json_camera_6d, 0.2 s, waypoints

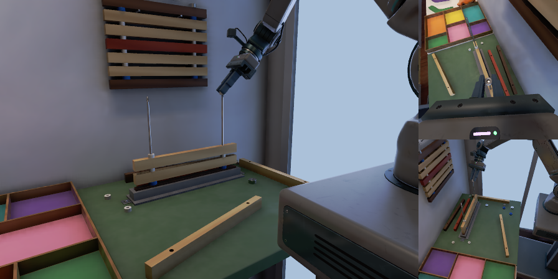R 40 -152 841, -62 78 -5, -31 -20 93, 15. Base. Camera 315, -1 -98 -21
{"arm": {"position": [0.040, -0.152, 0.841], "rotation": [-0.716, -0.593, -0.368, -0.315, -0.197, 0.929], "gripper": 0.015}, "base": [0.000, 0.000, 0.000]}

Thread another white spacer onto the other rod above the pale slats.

{"arm": {"position": [0.041, -0.135, 0.845], "rotation": [-0.716, -0.593, -0.368, -0.315, -0.197, 0.929], "gripper": 0.011}, "base": [0.000, 0.000, 0.000]}
